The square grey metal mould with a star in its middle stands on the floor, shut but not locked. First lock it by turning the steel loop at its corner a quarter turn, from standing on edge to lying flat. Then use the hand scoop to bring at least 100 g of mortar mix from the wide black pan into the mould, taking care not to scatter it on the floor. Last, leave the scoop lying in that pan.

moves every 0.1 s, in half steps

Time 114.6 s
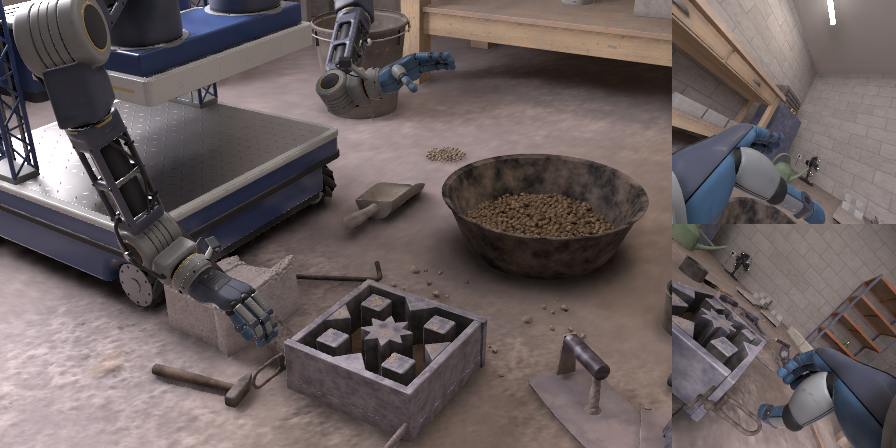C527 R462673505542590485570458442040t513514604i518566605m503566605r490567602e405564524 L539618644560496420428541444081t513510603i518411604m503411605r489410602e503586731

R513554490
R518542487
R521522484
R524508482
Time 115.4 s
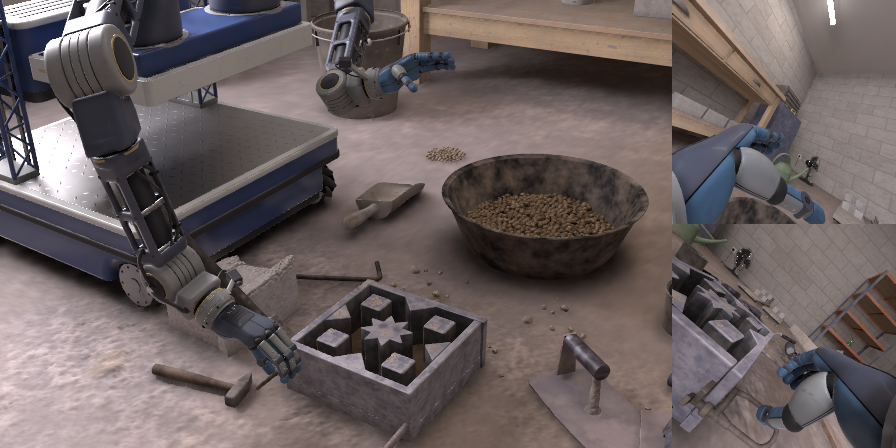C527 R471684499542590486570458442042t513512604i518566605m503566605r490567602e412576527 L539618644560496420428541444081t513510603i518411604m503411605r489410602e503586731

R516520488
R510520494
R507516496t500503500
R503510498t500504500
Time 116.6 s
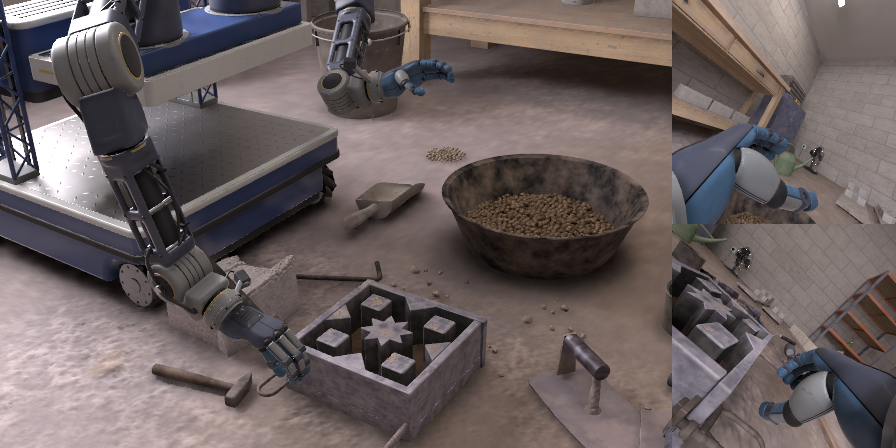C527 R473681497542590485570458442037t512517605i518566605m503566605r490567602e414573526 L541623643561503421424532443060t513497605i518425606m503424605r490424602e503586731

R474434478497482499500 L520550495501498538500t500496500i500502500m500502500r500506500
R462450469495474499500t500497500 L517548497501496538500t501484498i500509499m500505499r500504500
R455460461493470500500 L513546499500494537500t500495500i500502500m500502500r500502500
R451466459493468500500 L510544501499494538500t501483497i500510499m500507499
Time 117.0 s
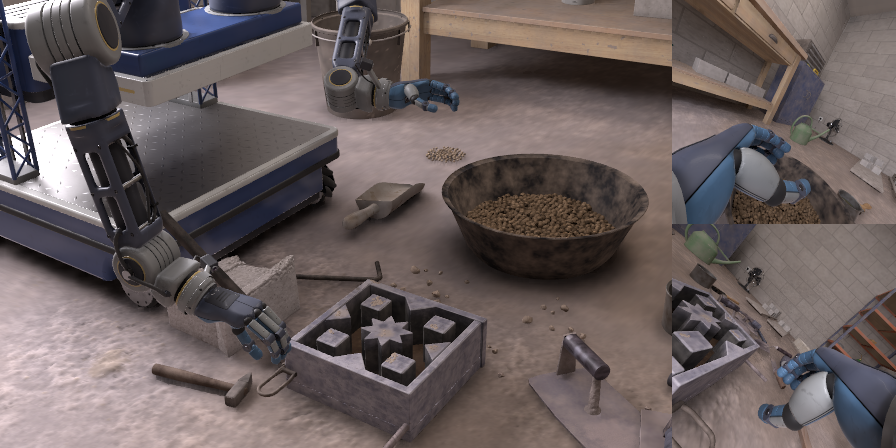C527 R466669491544589489578456457040t512514604i518566605m503566605r490567602e408563524 L545635643560520422420510441039t513484604i518434605m503431605r490431602e504585730

R451468459493466500500 L507542500499492538500t499505500i500499500m500501500
R451468459493466500500 L504540502499490538500
R451466459493466500500 L499540505499490538500t499509501
R451468459493466500500 L497536506500490537500
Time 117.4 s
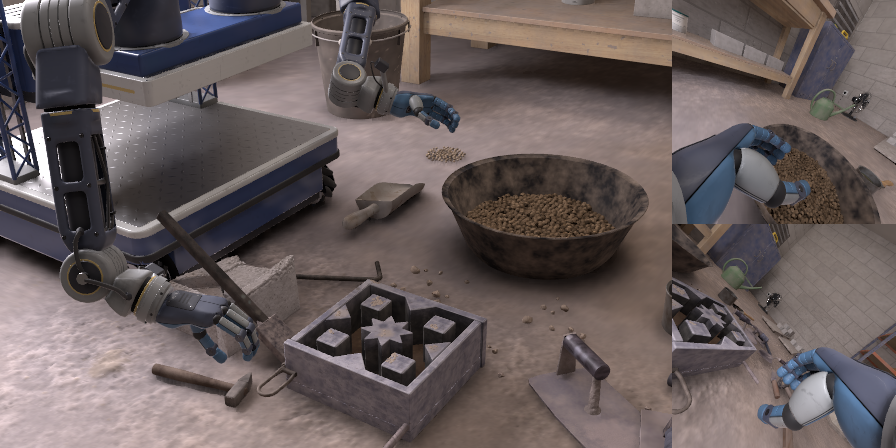C527 R456663482546589496586454480040t512513604i518566605m503566605r490567602e407562524 L546644643557535426424487436042t512488604i518433605m503432605r490432602e505585730

R454468460495466499500 L492534507500488537500
R455468461495468499500 L491532508498486536500e526480485
R461474467495474499500 L487530510499484535500e528480484
R470480476496480500500 L484526509499484535500e515490489
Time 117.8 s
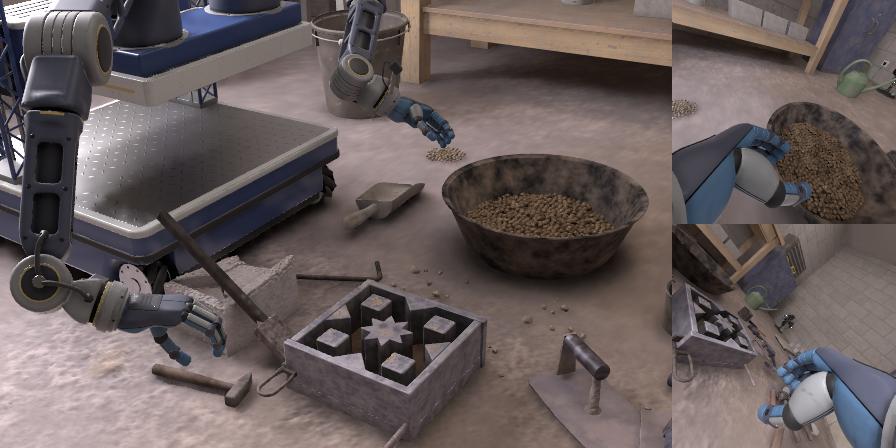C527 R446656474547588503588453502040t512513604i518566605m503566605r490567602e405570525 L544652645553549431437468429043t512488604i518433605m503432605r490432602e508582728

R486488487497488499500 L482526508498482533500
L480524509498480533500
L476524511500480532500e521488484
L474522510499478531500e526484481
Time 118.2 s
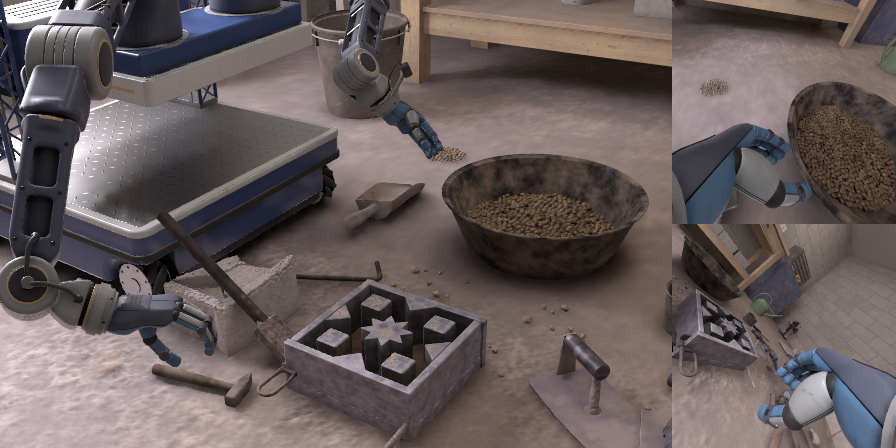C527 R444655472547588504588453508040t512513604i518566605m503566605r490567602e405573526 L539658647549561437457454422043t512489604i518433605m503432605r490432602e510581727

R500498500 L474520510499478531500
L471520510499476531500e514494488
L468520509501476530500e522490478
L467518507502474529500e519496480
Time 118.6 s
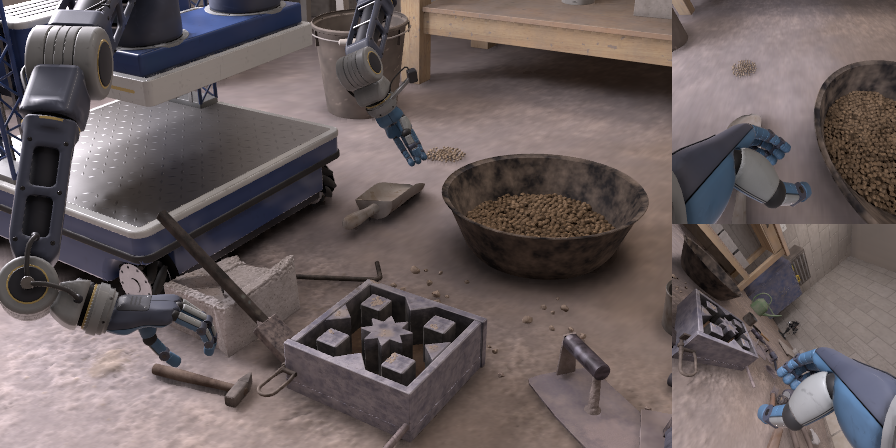C527 R444655472547588504588453507040t512513604i518566605m503566605r490567602e405573526 L533663650544571445483447417043t512489604i518433605m503432605r490432602e514579723

L467518507501474527500e519494480
L465520506501474527500e519496480
L465520506503472526500e515500482
L463518503503470526500e518498476
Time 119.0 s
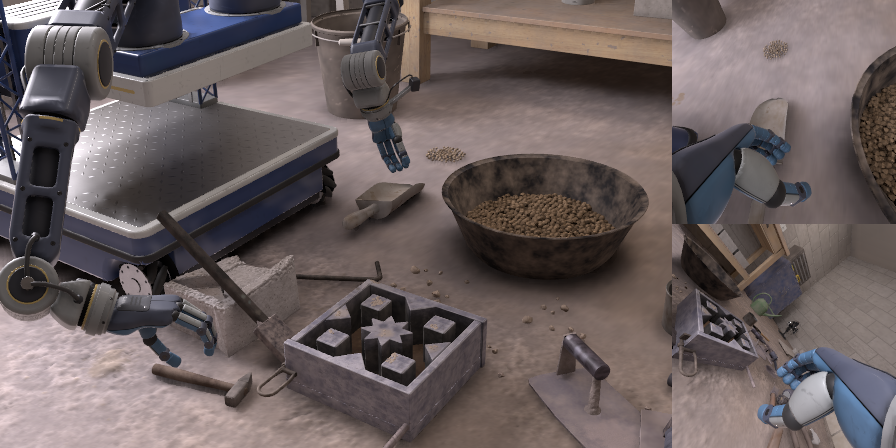C527 R445655472547588504588453507040t512513604i518566605m503566605r490567602e405573526 L525668651539580455510447416043t512489604i518433605m503432605r490432602e517579719

L463518503502470524500e519498473
L462520501504470523500e521498472
L462522499504470523500e518502471
L461522497504470523500e519500468
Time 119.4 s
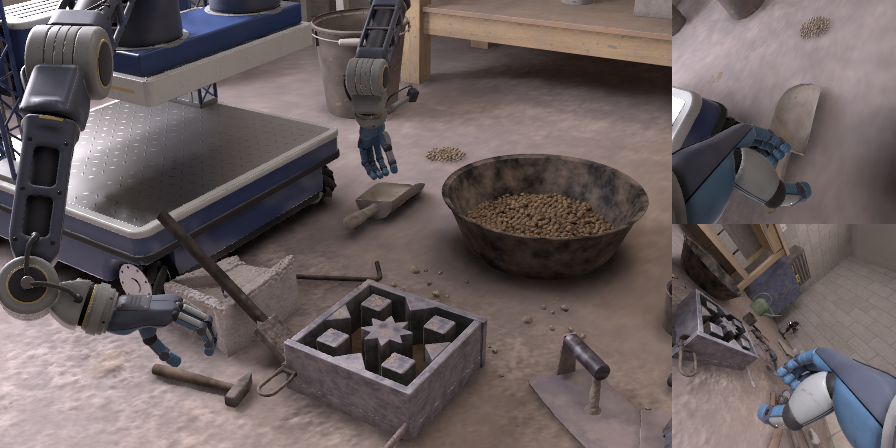C527 R445655472547588504588453507040t512513604i518566605m503566605r490567602e405573526 L517673652534587465538454420043t512489604i518433605m503432605r490432602e521579713

L460524495505468520500e517504469
L462522494506468519500e517506465
L461524492506468519500e515508466
L461524492506468519500e518504462
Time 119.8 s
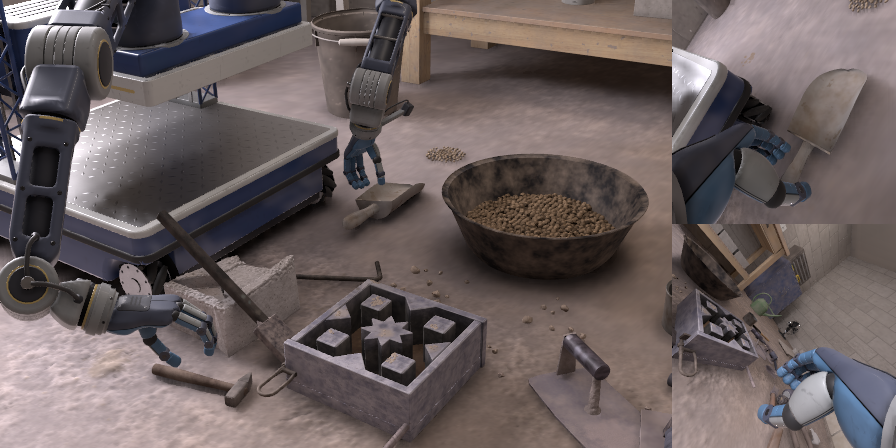C527 R445655472547588504588453507040t512513604i518566605m503566605r490567602e405573526 L508678651527593476562464430043t512489604i518433605m503432605r490432602e525580706

L462522490508468518500e521500456
L465522488507468517500e513508463
L471518489506474515500e508508470
L476514491504480511500e509502472
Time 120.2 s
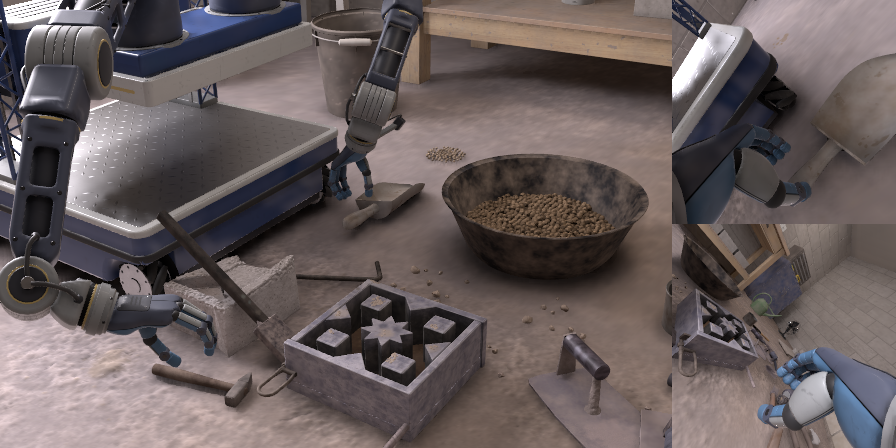C527 R445655472547588504588453507040t512513604i518566605m503566605r490567602e405573526 L501683649521597486579475443043t512489604i518433605m503432605r490432602e528581698

L487508494503488505500e508498482
hold
hold
hold
hold
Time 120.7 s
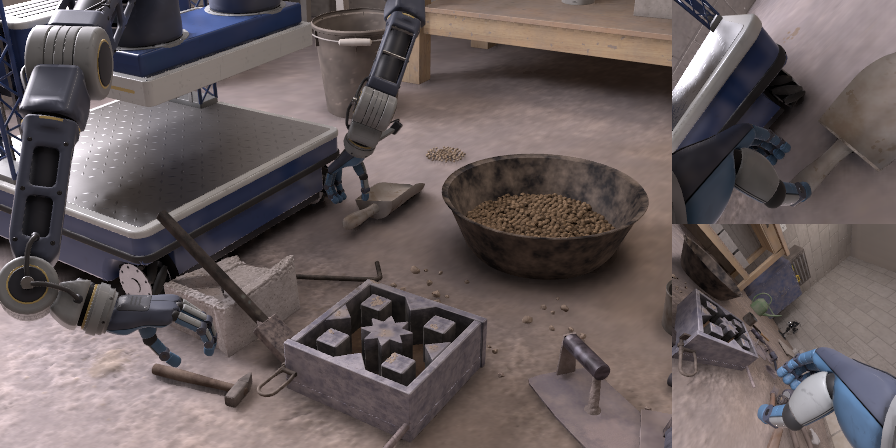C527 R444655472547588504588453507040t512513604i518566605m503566605r490567602e405573526 L499684648518598489583479449043t512489604i518433605m503432605r490432602e529581696

L502508499
L505520497
L506532494e503512473
L508540491500502500500e510508457
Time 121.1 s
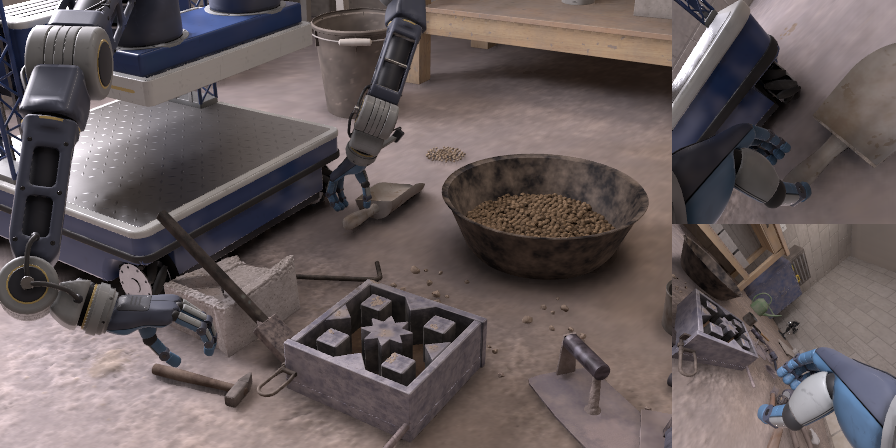C527 R444655472547588504588453507040t512513604i518566605m503566605r490567602e405573526 L500690647518598489583479449043t512489604i518433605m503432605r490432602e529583693

L510544490e511508450
L509544492e507510452
L508534493e505508460
L506526494e502508471
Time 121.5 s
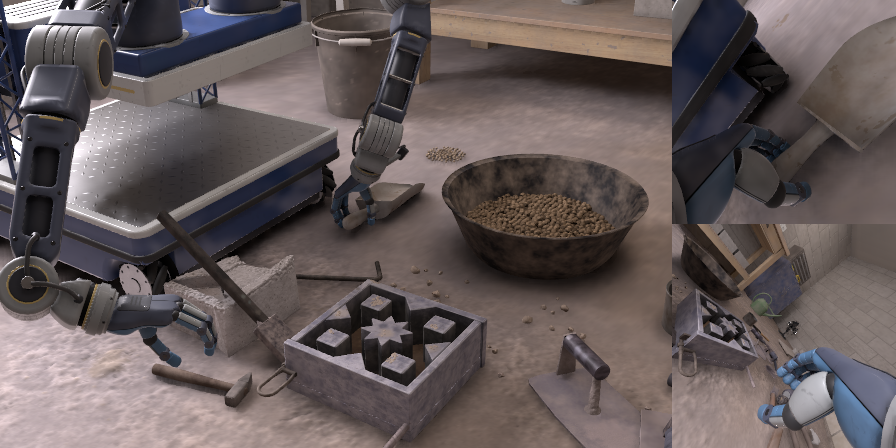C527 R445655472547588504588453507040t512513604i518566605m503566605r490567602e405573526 L502698646518598489583479448043t512489604i518433605m503432605r490432602e531585683

L502514496e501504486
hold
hold
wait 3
L502496499
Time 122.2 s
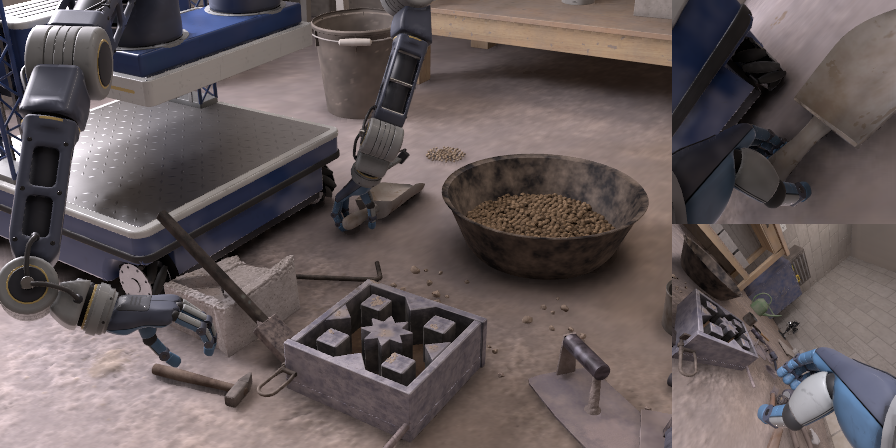C527 R444655472547588504588453507040t512513604i518566605m503566605r490567602e405573526 L502700645518598489583479448043t512489604i518433605m503432605r490432602e531585681

hold
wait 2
Lt500494500i500505500m500504500r500505500
hold
Li500505500m500504500r500505500
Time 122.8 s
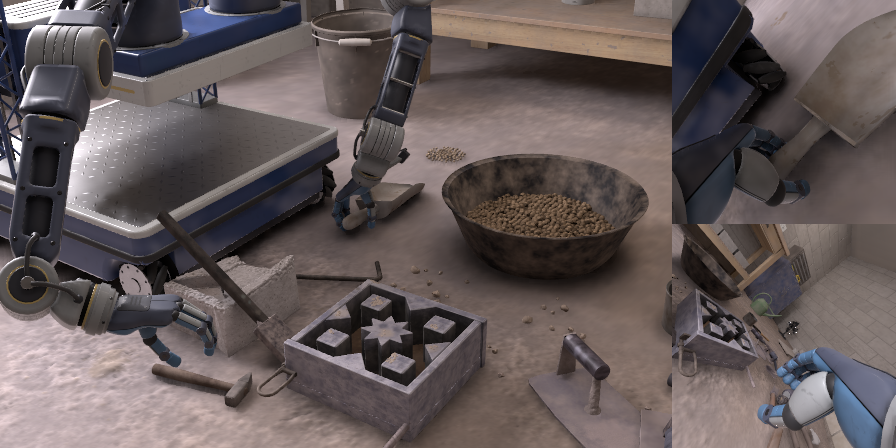C527 R445655472547588504588453507040t512513604i518566605m503566605r490567602e405573526 L502699645518598489583479448037t512485604i518436605m503435605r490435602e531585681

Lt500496500i500505500m500504500r500505500
Lt500497500i500505500m500504500r500505500
Lt500497500i500505500m500504500r500505500
Lt500496500i500505500m500504500r500505500
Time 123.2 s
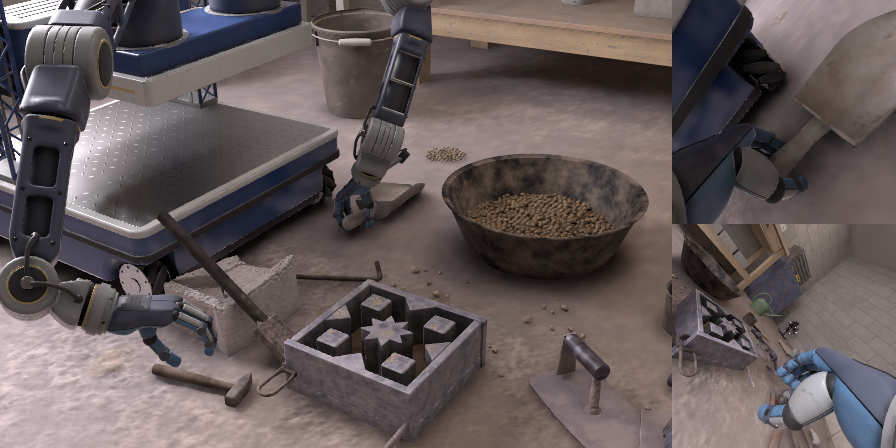C527 R445655472547588504588453507040t512513604i518566605m503566605r490567602e405573526 L502699645518598489583479448027t512481604i518442605m503440605r490441602e531585681

Li500505500m500504500r500505500
Lt500496500i500505500m500504500r500505500
Lt500496500i500505500m500504500r500505500
Lt500496500i500505500m500504500r500505500
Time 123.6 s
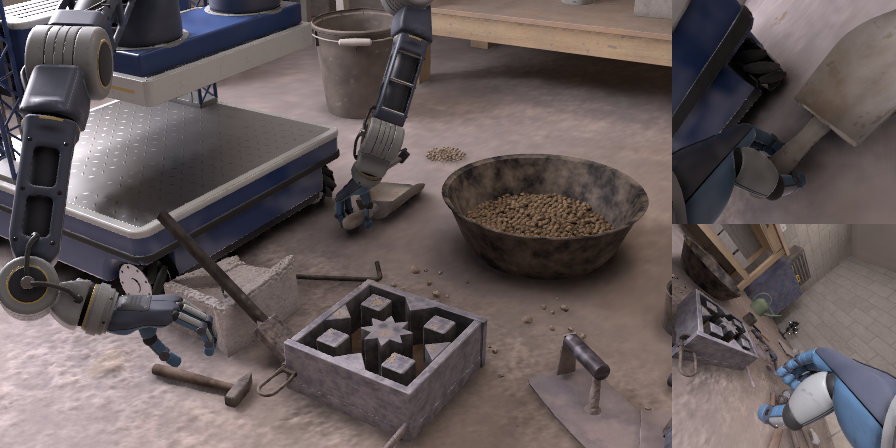C527 R445655472547588504588453507040t512513604i518566605m503566605r490567602e405573526 L502699645518598489583479448018t512477604i518448605m503444605r490447602e531585681

Lt500496500i500499500m500504500r500505500
Lt500498500i500498500m500504500r500505500
Lt500501500m500504501
Lm500504500r500500499
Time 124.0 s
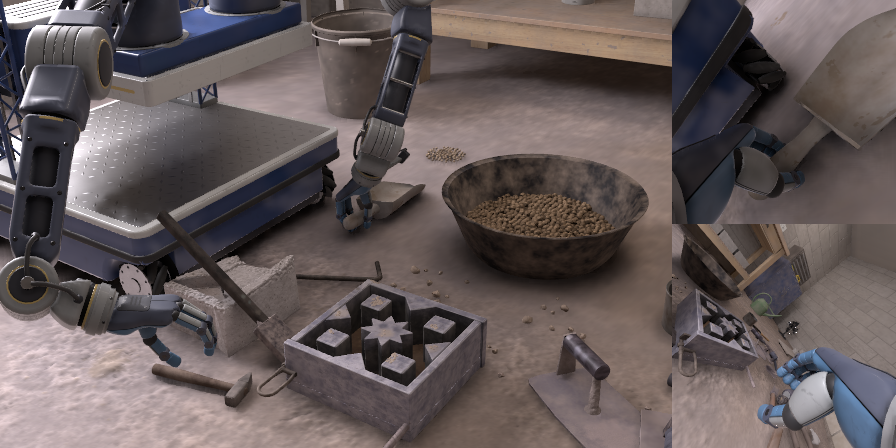C527 R445655472547588504588453507040t512513604i518566605m503566605r490567602e405573526 L502699645518598489583479448014t512475605i518448606m503449605r489451603e531585681

Lm500505500
Lm500505500
Lm500505500
Lt500498500i500501500m500501500
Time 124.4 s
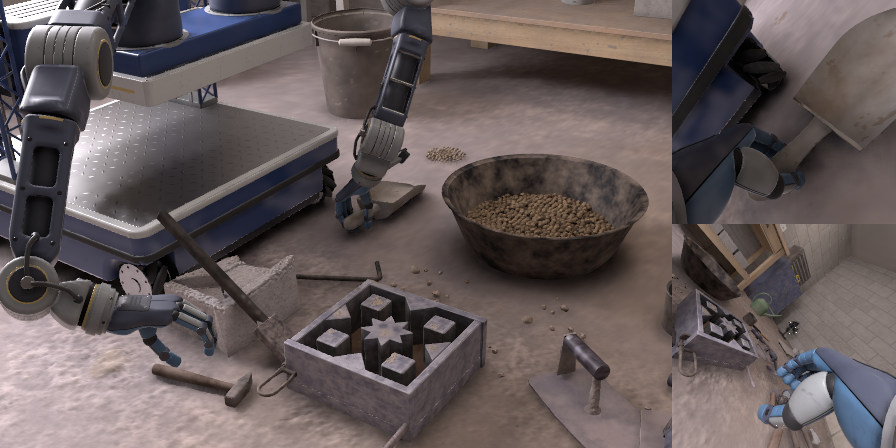C527 R445655472547588504588453507040t512513604i518566605m503566605r490567602e405573526 L502699645518598489583479448013t512476605i518447606m503455606r489450602e531585681

Lt501485496i500508498m500503498r500501500
Lt503473489i499515494m500506496r500503499
Lt504468484i499518492m501510494r501505498
Lt503476487i499517492
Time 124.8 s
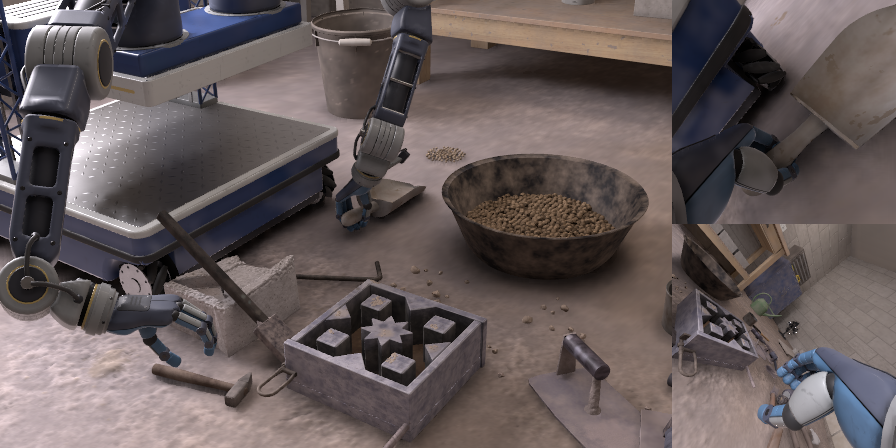C527 R445655472547588504588453507040t512513604i518566605m503566605r490567602e405573526 L502699645518598489583479448000t514461600i517454603m504459603r490453601e531585681

Lt502484492i499516492
Lt501487494i499517492m500504498
Lt501486493
Lt501485492m499505498
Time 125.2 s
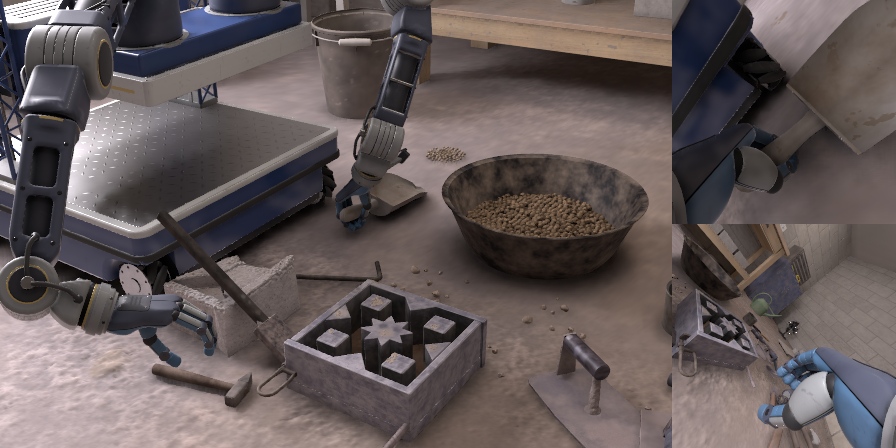C527 R445655472547588504588453507040t512513604i518566605m503566605r490567602e405573526 L502699645518598489583479448000t514460600i518455603m505461602r490455600e531585681

Lt501488494i499513494m499503499
Lt500498501i499500501m500505495r500503498
Lt499518506i498481505m502508480r501510487
Lt498535506i494463503m502505467r502515469
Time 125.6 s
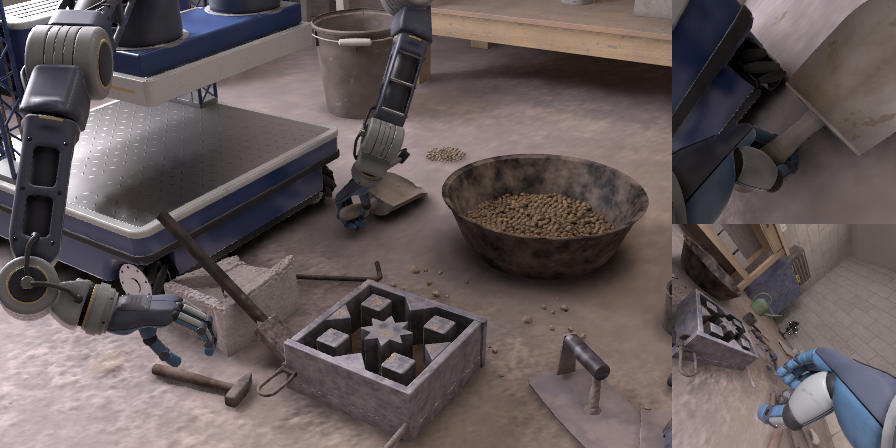C527 R445655472547588504588453507040t512513604i518566605m503566605r490567602e405573526 L502699645518598489583479448000t514463602i519450606m504466596r490460596e531585681

Lt497544502i494462499m501498468r502508463
Lt499532499i495474496m500495482r500501473
Lt501518498m500496492r499497485
Lt501509498m500496495r499497491
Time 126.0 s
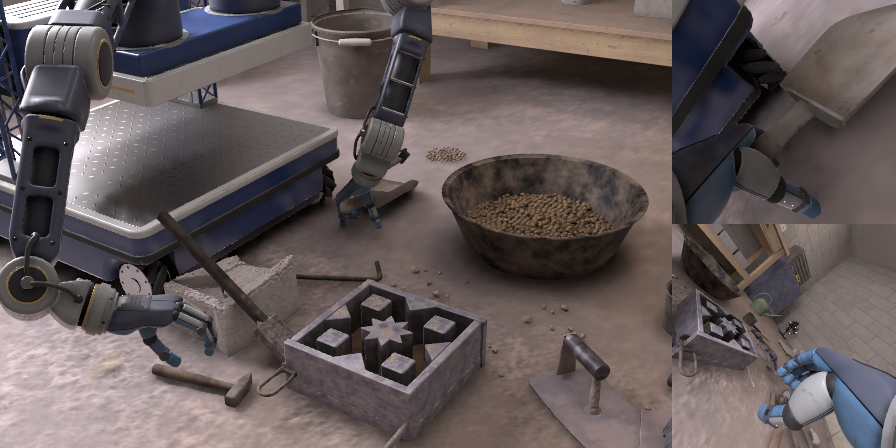C527 R445655472547588504588453507040t512513604i518566605m503566605r490567602e405573526 L502699645518598489583479448053t512506605i513413605m505467567r492468563e531585681

Lr499497491
Lm500496495r499496491
L498484501t500496501i499505501r500498492
L498458501t500496501m500497496r500498493
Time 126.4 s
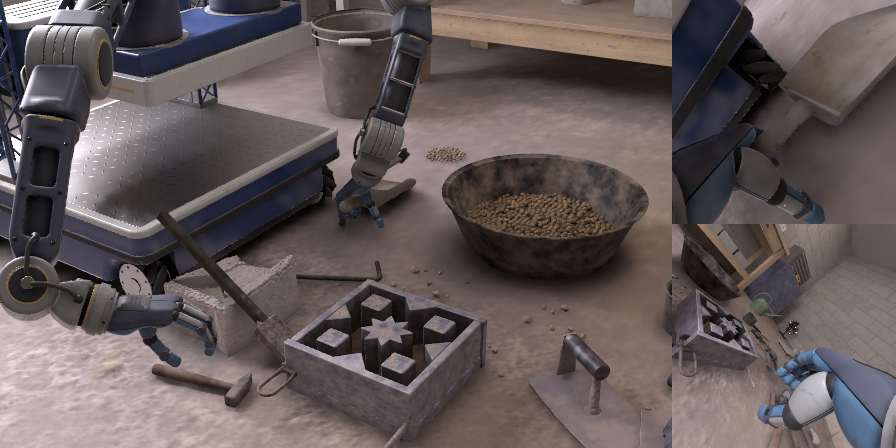C527 R445655472547588504588453507040t512513604i518566605m503566605r490567602e405573526 L502698645518598489583479448056t512509604i513414605m506466566r492468562e531584682

L504436500500506500500t500493501i500505501
L510424501500514500500t500494500i500496499
L517424502502524499500i500495499e519436501
L524430505502532499500t500496500
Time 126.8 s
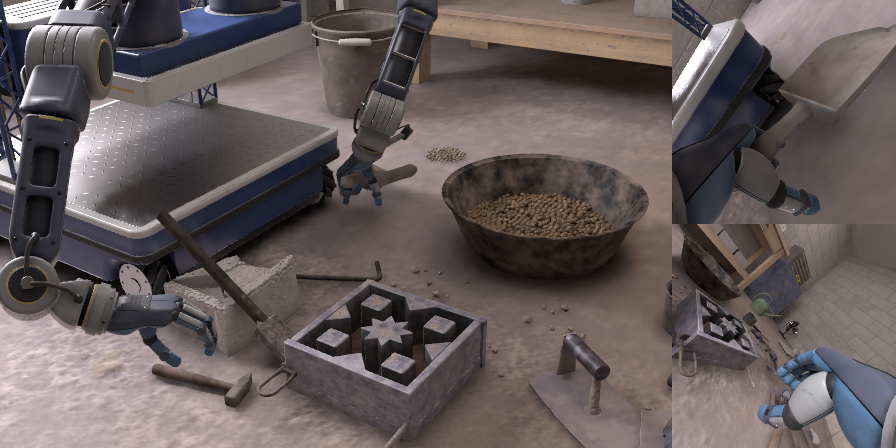C527 R445655472547588504588453507040t512513604i518566605m503566605r490567602e405573526 L504684645516598486577479440048t513501605i512416605m506466567r492468562e535572683

L528436509502536499500t500495500
L531436514502536499500t500495500
L536436519502536499500t500496500
L541438523502536499500t500496500e505432504
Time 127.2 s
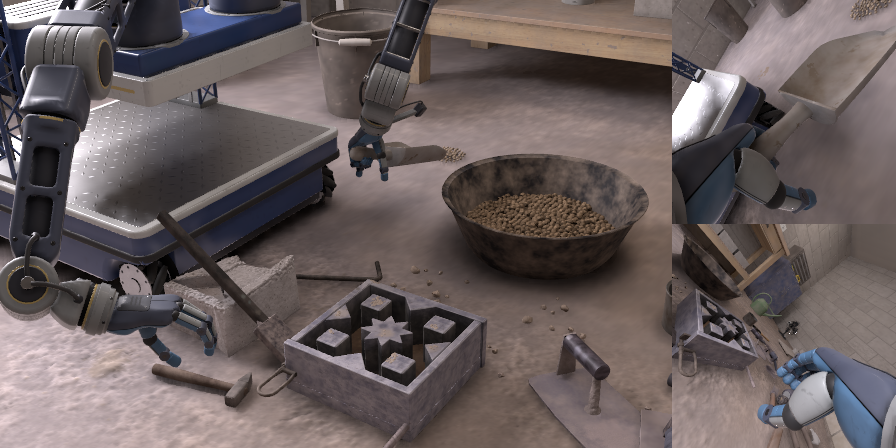C527 R445655472547588504588453507040t512513604i518566605m503566605r490567602e405573526 L510671648512598482559478422043t513496605i512415605m506466567r492468562e538557682

L543438526502536499500t500496500e500430509
L545438530502536499500t500496500e497428511
L543442531502538499500t500497500e494432510
L538450534503538501500t500497500e493438511
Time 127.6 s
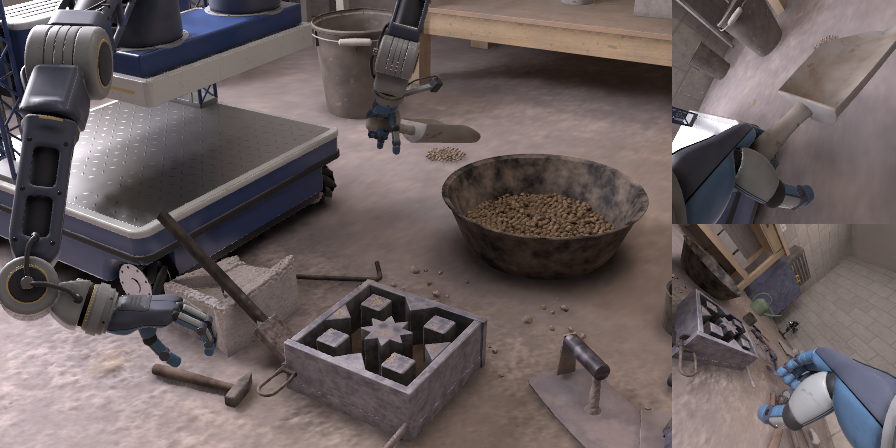C527 R444655472547588504588453507040t512513604i518566605m503566605r490567602e405573526 L519660653508598480538479410040t513492605i512415605m506466567r492468562e537542685

L531458538504536500500e492448509
L524468542504536500500t500502500
L514478545504538500500t500495500i500509502
L508486546504538500500t501482498i501522503m500499494
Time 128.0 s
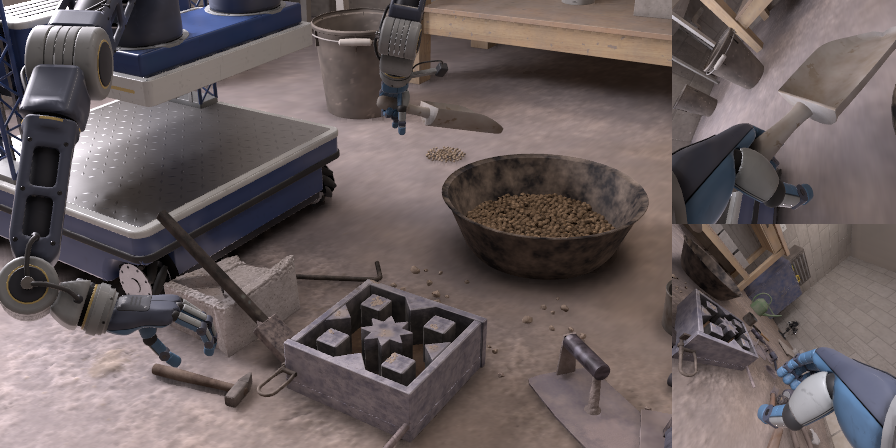C527 R445655472547588504588453507040t512513604i518566605m503566605r490567602e405573526 L524652663500598481509481402037t513491605i512417606m506466567r492468562e535533687

L503490546505538501500t502470493i502535501
L504492548505540501500t502472492i502532498e493486511
L509494548505540501500t502479491i502525494m500499494e493486516
L513494548505538501500t503472488i505532481m500498494r500497493e492488514
